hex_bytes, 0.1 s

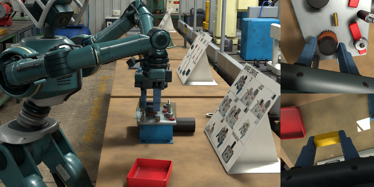R 55 375 1417, 0 100 0, 6 0 100, 43. L 42 441 1644, 0 100 0, 93 0 -36, 40. Base. Camera 554, 0 23 97, 100 -1 0

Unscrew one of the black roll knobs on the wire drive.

800800800800800800B29800800800800803AA0A36800800800
